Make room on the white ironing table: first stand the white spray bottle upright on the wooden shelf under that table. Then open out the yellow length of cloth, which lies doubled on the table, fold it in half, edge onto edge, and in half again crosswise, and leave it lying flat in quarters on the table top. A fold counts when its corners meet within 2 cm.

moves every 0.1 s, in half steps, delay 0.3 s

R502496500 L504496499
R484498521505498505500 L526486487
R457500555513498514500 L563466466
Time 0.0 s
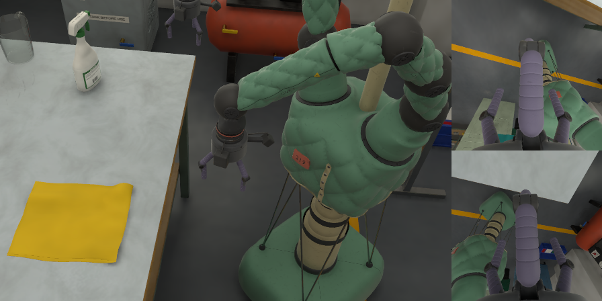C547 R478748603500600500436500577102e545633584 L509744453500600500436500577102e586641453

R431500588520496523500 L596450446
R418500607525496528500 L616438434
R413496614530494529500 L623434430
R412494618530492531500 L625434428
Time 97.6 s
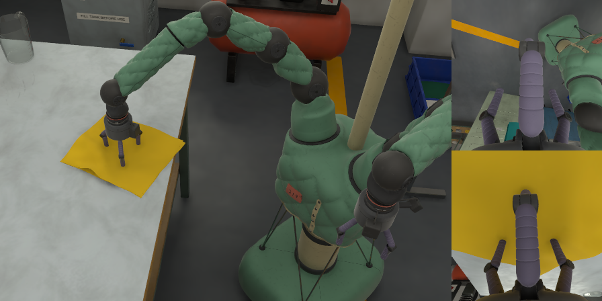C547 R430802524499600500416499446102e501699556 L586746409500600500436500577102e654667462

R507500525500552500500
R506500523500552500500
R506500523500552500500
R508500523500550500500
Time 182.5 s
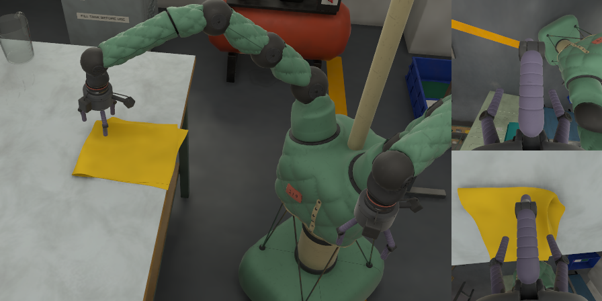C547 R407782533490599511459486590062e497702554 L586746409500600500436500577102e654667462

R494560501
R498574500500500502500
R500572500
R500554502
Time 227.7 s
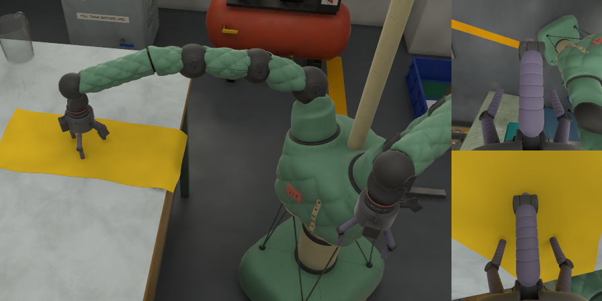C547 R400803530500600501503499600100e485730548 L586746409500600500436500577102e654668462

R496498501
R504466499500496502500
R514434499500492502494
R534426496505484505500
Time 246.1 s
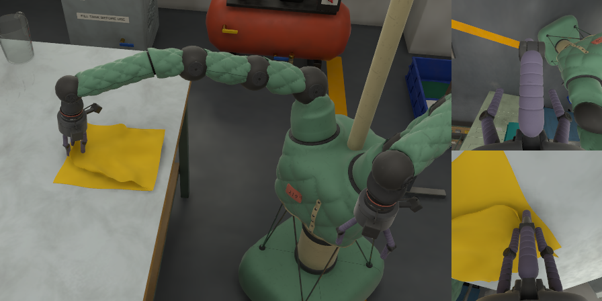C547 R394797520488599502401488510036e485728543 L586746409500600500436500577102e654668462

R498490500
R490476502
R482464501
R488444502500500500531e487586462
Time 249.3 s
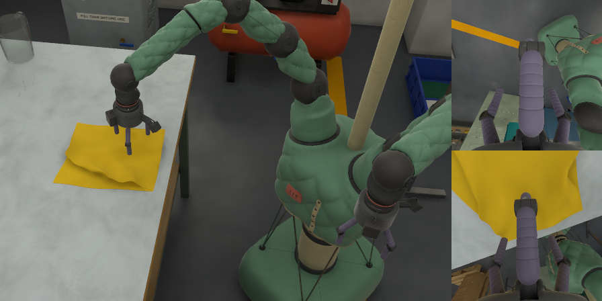C547 R442781516498600503506497600094e513687556 L586746409500600500436500577102e654668462

R560498495496552499500e532490510
R562500495495552497504e527484511
R560500495495552497500
R554500494498546498500
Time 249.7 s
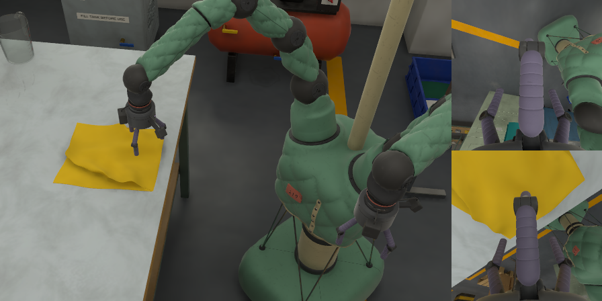C547 R451781515499600502533499594098e518684558 L586746409500600500436500577102e654668462

R538498497498532498500
R522496498
hold
hold
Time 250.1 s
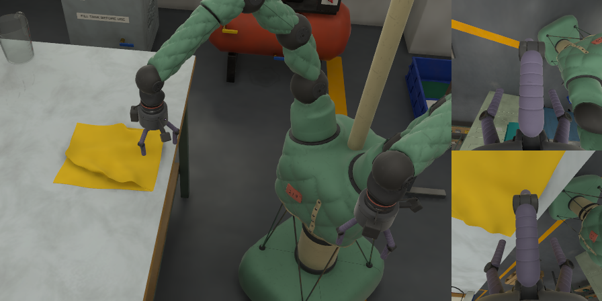C547 R460782514500600500557500582102e523681560 L586746409500600500436500577102e654668462

R502498502500502500500
hold
hold
R502496500500500500500
R500508502
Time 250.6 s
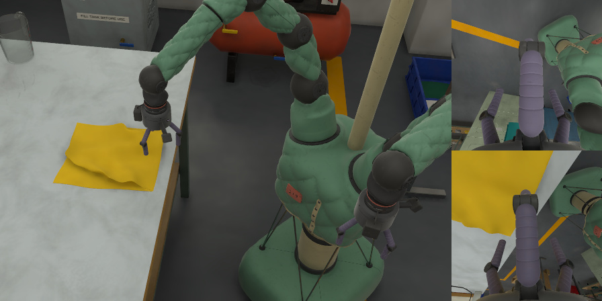C547 R460782514500600500558500581102e523681560 L586746409500600500436500577102e654668462

R497542505499496496500
R493580507499494494500
R494604509499492492500
R494604509499494492500
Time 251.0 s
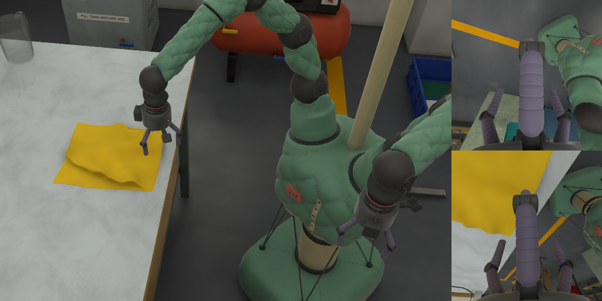C547 R460783514501600500558500581102e522682560 L586746409500600500436500577102e654668462

R495582507
R499556504
R500530502
R498512502500494500500
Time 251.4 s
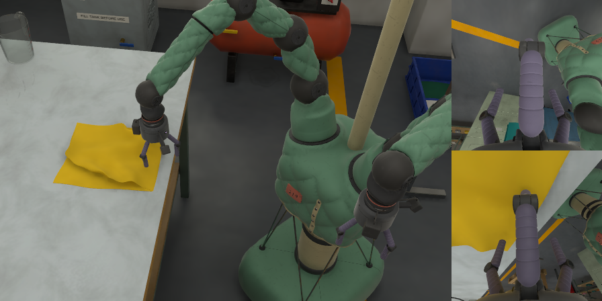C547 R459800515506600500555497583102e515688557 L586746409500600500436500577102e654668462

R489506506500480500500
R477506508500466500500
R470506512500456498500
R466504512500450498500
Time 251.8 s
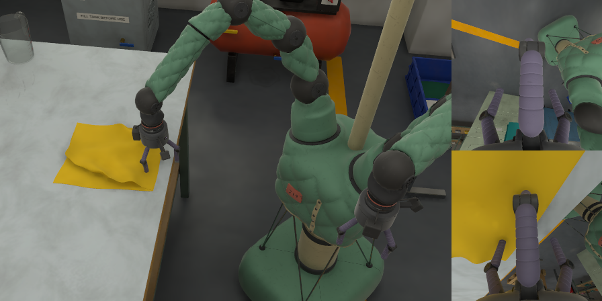C547 R458802515505600500553498585102e513690557 L586746409500600500436500577102e654668462

R464504515502448498500
R464504515502446498500
R464504515502446500500
R464504515502448500500
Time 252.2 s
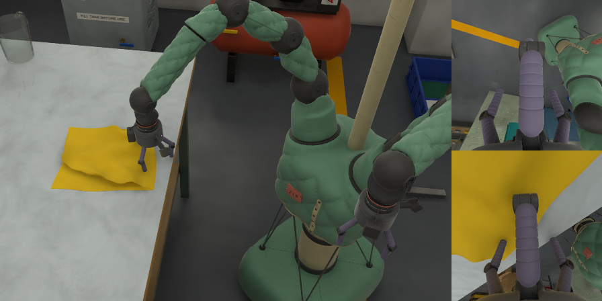C547 R452802517505600501527498596101e510692556 L586746409500600500436500577102e654668462

R464504515502448500500
R464504515502448498500
R464504515502448498500
R464504515502448500500
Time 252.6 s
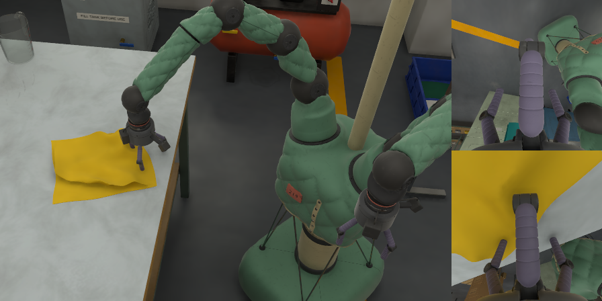C547 R447802519504600502503498600101e508694556 L586746409500600500436500577102e654668462

R466504516502446500500
R466504516502446500500
R468504516502446500500
R470504514504448499500
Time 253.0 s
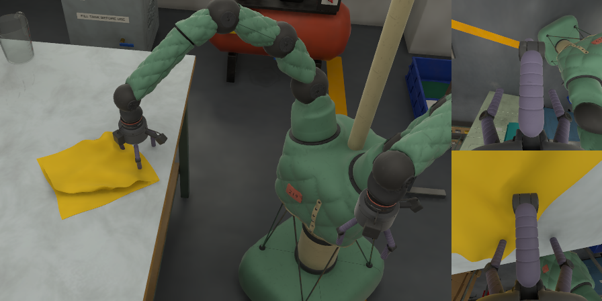C547 R440802521504600503472498596102e505697555 L586746409500600500436500577102e654668462

R472504511504448501500
R474504511504448501500
R476504511502446502500
R477504510502446500500
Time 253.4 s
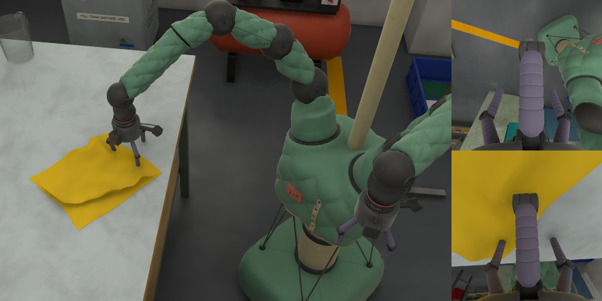C547 R435802523503600504447498585102e503699555 L586746409500600500436500577102e654668462

R479504510502446500500
R481504510504446501500
R483504509502446502500
R487504508502446502500
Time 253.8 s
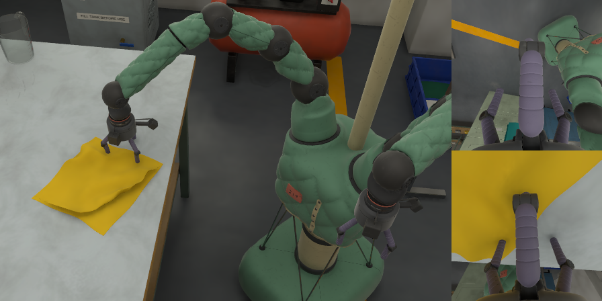C547 R432802524502600504428498569102e501700555 L586746409500600500436500577102e654668462

R489504506502446502500
R491504506502446502500
R492504503502446502500
R494504503502446502500
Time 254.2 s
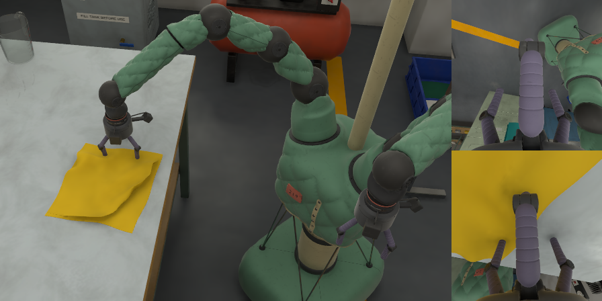C547 R429802524500600504410498543102e500701555 L586746409500600500436500577102e654668462

R496504503502446502500
R500506502502446502500
R502506500502446502500
R506504499502446502500
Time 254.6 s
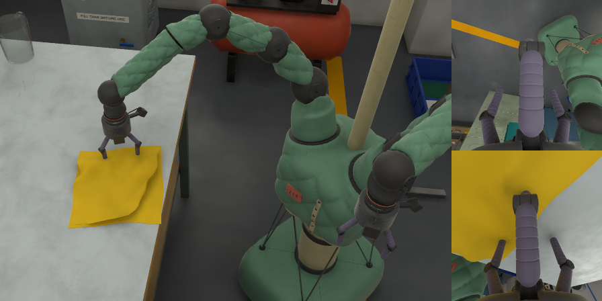C547 R428802525498600504402498520102e500702555 L586746409500600500436500577102e654668462

R506504499502446502500
R508504499502446500500
R508504497502446500500
R509504496502446500500
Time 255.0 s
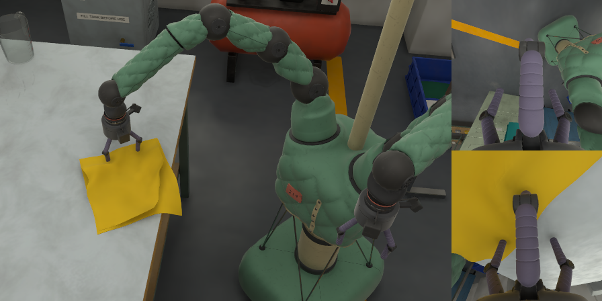C547 R428802524496600504401497489102e500701555 L586746409500600500436500577102e654668462

R509504496502446500500
R510504498502446500500
R510504498500446500500
R510504498500446500500
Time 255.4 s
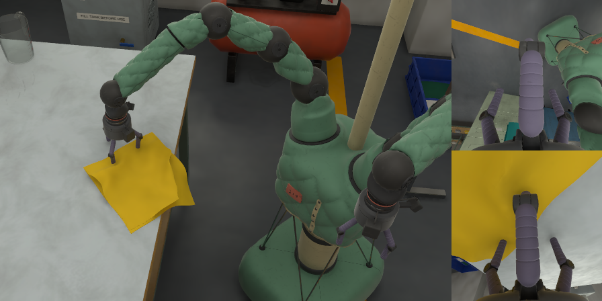C547 R428802524496600503406497465102e501700555 L586746409500600500436500577102e654668462

R510504498500446500500
R510504498502446502500
R510504498502446502500
R516504497502448502500
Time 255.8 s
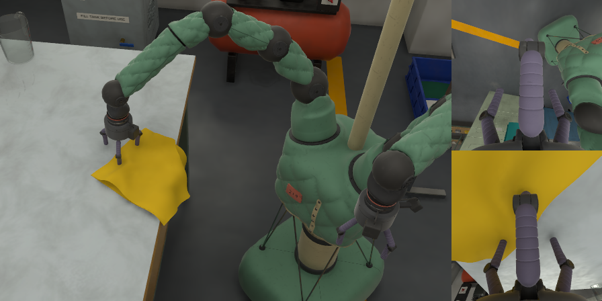C547 R429802523495600501422497437102e501699556 L586746409500600500436500577102e654668462

R528504495500456500500
R544504494500466500500
R566504494
R584504493502494500500
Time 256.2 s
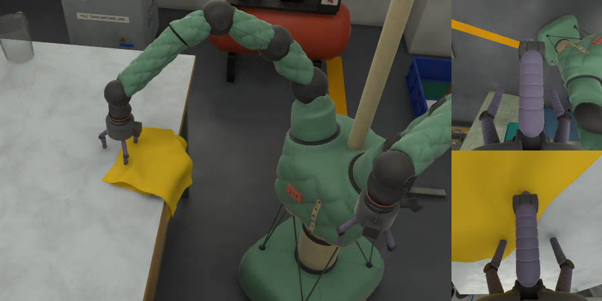C547 R430802523494600500439497421102e502698556 L586746409500600500436500577102e654668462

R598504492
R602504491502506500500
R606504493
R599504494500506500500
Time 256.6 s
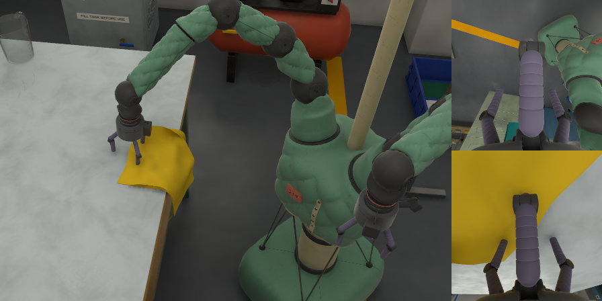C547 R442802522494600500444497417101e508693558 L586746409500600500436500577102e654668462

R572504495
hold
hold
hold
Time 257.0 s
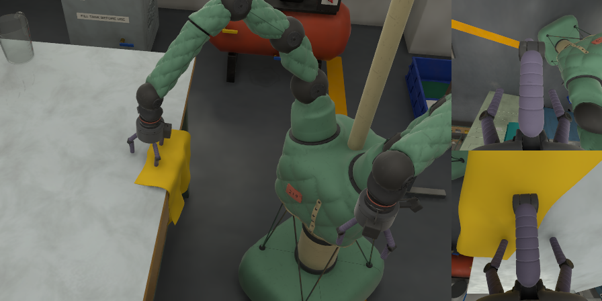C547 R455802520494600500442496419100e515687560 L586746409500600500436500577102e654668462

hold
hold
hold
hold
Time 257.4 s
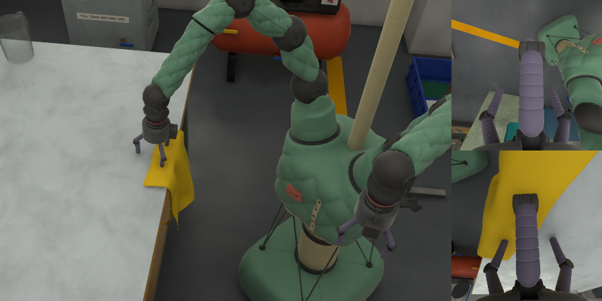C547 R456802520494600500442497419100e516687560 L586746409500600500436500577102e654668462

hold
hold
hold
hold
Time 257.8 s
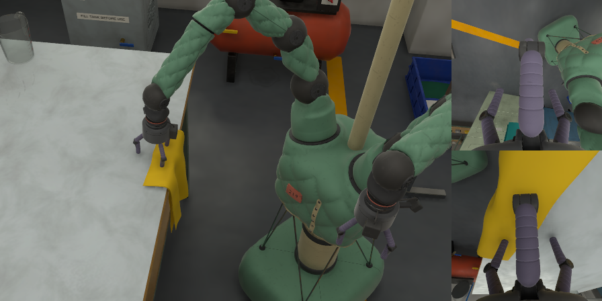C547 R456802520494600500442497419100e516687560 L586746409500600500436500577102e654668462

hold
hold
hold
hold
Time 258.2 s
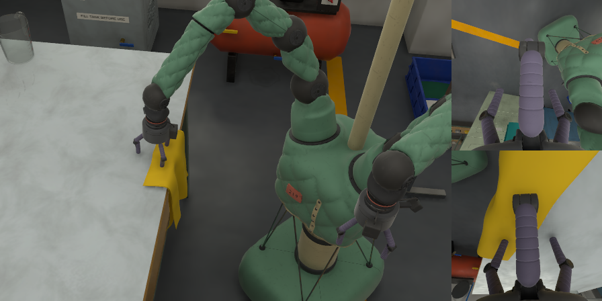C547 R456802520494600500442497419100e516687560 L586746409500600500436500577102e654668462

hold
hold
hold
hold
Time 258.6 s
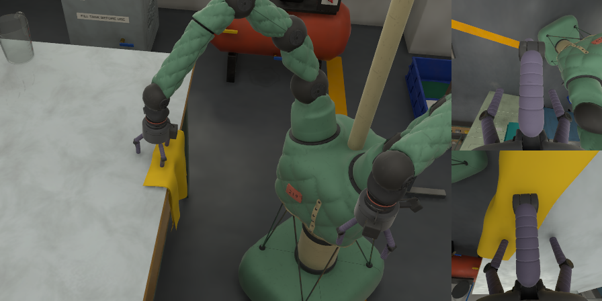C547 R456802520494600500442497419100e516687560 L586746409500600500436500577102e654668462

hold
hold
hold
hold
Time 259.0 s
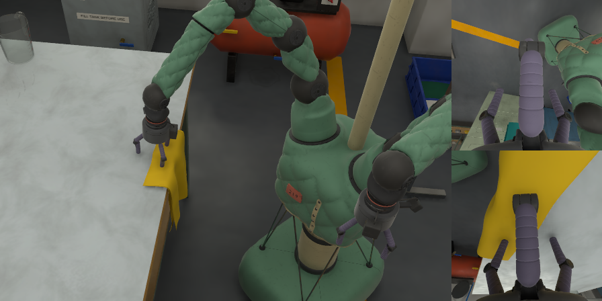C547 R456802520494600500442497419100e516687560 L586746409500600500436500577102e654668462

hold
hold
hold
hold
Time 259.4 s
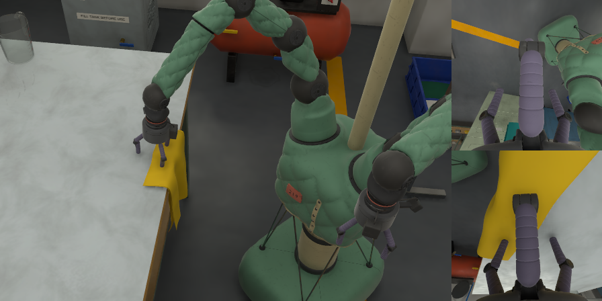C547 R456802520494600500442497419100e516687560 L586746409500600500436500577102e654668462

R478504504
R452504507
R427502509
R415504512
R411504512
R413504512
R413504512
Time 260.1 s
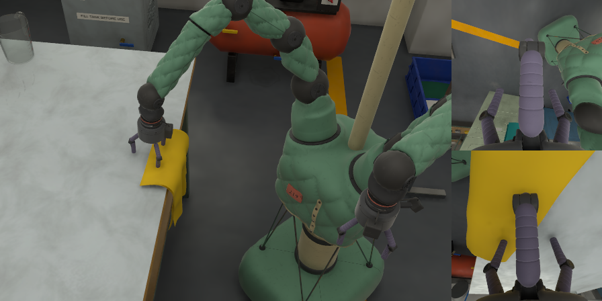C547 R448802521495600500442497419102e511690559 L586746409500600500436500577102e654668462

R410506510
R410504510
R410506510
R410504510
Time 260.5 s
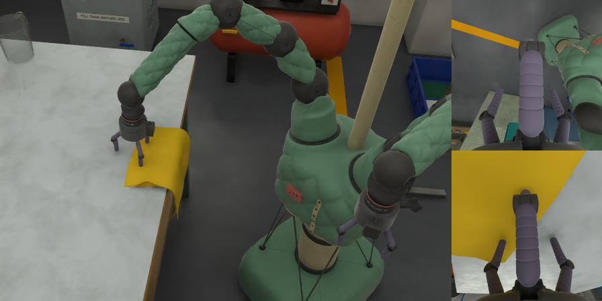C547 R434802523495600501442498419102e504696557 L586746409500600500436500577102e654668462

R412506510
R412506510
R413506512
R413504512
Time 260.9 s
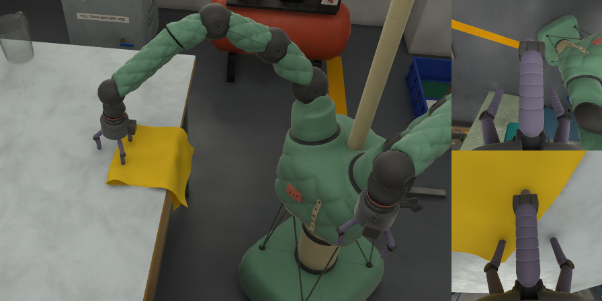C547 R421802524495600501442498419102e497705554 L586746409500600500436500577102e654668462

R410504510
R410504510
R416504509
R438504507
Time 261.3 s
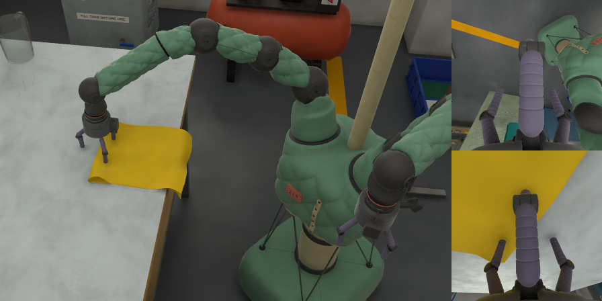C547 R407802525495600501442498419102e490716551 L586746409500600500436500577102e654668462

R466500504
R490476502500506502500
R504450499500512502500
R512442498498524502500
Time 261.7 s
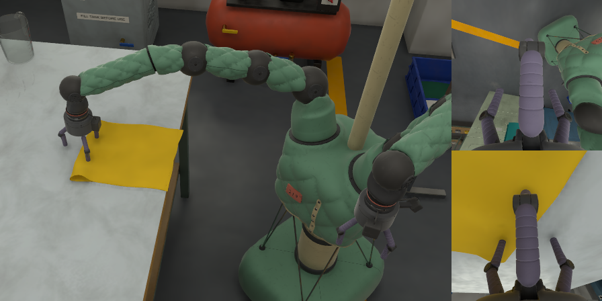C547 R397802526495600501442498419102e484731546 L586746409500600500436500577102e654668462

R522450496498536502500
R530472497498544500500
R530484495498548500500
R531486494498550498500
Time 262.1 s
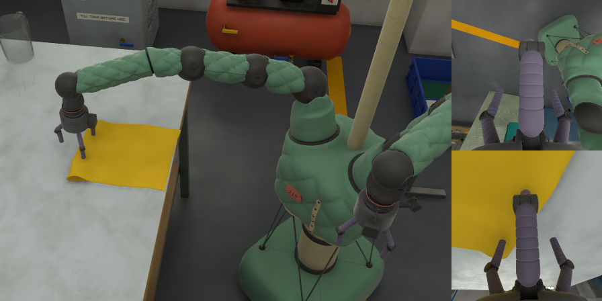C547 R397796526495600501434497425102e485727547 L586746409500600500436500577102e654668462

R531486494498550498500
R532486496498550498500
R532488496500550498500
R532488496500550500500
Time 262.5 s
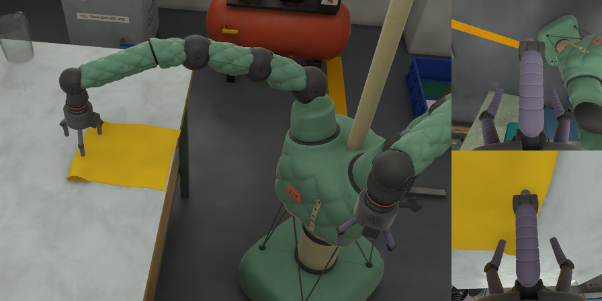C547 R401794525495600501416497445102e488720548 L586746409500600500436500577102e654668462

R531488494500550500500
R532488496498550500500
R530486497498550498500
R530488497498550498500
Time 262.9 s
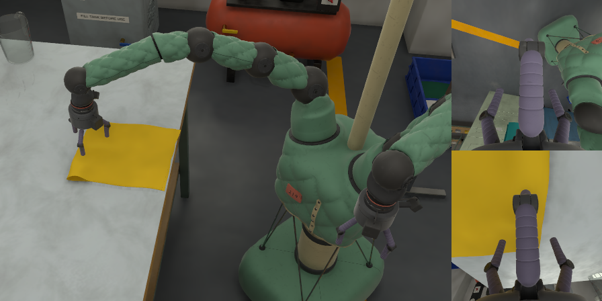C547 R406793525496600502405497470102e491714549 L586746409500600500436500577102e654668462

R531488494498550498500
R531488494498550498500
R531486494498550500500
R531488494500550498500
